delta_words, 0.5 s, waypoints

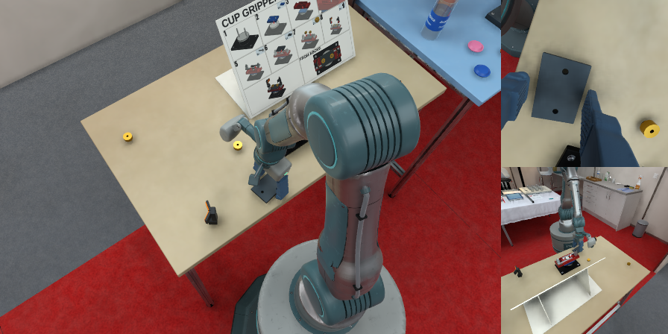R 30 967 460, -9 99 8, -71 -12 69, 66. Base. Camera 991, 0 89 45, 100 0 0

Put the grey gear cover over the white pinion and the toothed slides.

R down 9 cw 1 B501500500
